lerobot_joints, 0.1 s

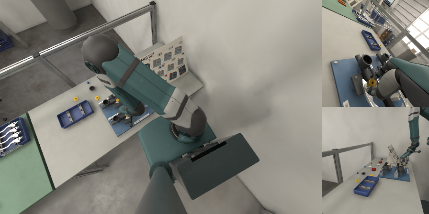R joints -39 51 140 -48 0, 336 240 110, 0 0 -100, 78 62 -1, 10, tips 15 29 124, 15 64 125, 7 44 64. Torso joints 857. Base. Head -25 68. Camera -9 149 934, 34 -16 -93, -42 -91 0
{"j1.pos": -38.6, "j2.pos": 51.3, "j3.pos": 140.5, "j4.pos": -48.4, "j5.pos": 0.0, "grip.pos": 11, "thumb_x.pos": 15.5, "thumb_y.pos": 28.9, "thumb_z.pos": 124.2, "index_x.pos": 15.2, "index_y.pos": 63.9, "index_z.pos": 124.9, "middle_x.pos": 7.0, "middle_y.pos": 44.5, "middle_z.pos": 63.6, "t1.pos": 857.4, "forward.pos": 0.0, "left.pos": 0.0, "turn_left.pos": 0.0, "pan.pos": -25.1, "tilt.pos": 68.1}

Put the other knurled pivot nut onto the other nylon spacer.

{"j1.pos": -38.4, "j2.pos": 52.4, "j3.pos": 140.1, "j4.pos": -49.6, "j5.pos": 0.0, "grip.pos": 0, "thumb_x.pos": 16.9, "thumb_y.pos": 41.3, "thumb_z.pos": 120.9, "index_x.pos": 16.9, "index_y.pos": 52.7, "index_z.pos": 121.8, "middle_x.pos": 6.9, "middle_y.pos": 44.5, "middle_z.pos": 63.6, "t1.pos": 857.4, "forward.pos": 0.0, "left.pos": 0.0, "turn_left.pos": 0.0, "pan.pos": -25.1, "tilt.pos": 68.1}
